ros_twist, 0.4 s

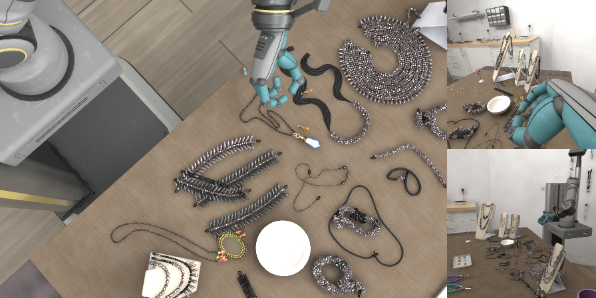R 323 -382 196, 1 -77 -64, -100 -2 2, 3, tips 15 27 89, 16 47 89, 5 37 61. Camera 113 -455 974, 10 11 -99, 73 -68 0

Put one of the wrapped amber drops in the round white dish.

twist: {linear: {x: 0.080, y: 0.003, z: -0.214}, angular: {x: 0.24, y: 0.15, z: 0.28}}
gripper: {position: 0.003}
thumb: {thumb_x: 0.000, thumb_y: 0.004, thumb_z: 0.001}
index: {index_x: -0.001, index_y: 0.000, index_z: 0.000}
middle: {middle_x: 0.000, middle_y: -0.003, middle_z: -0.002}
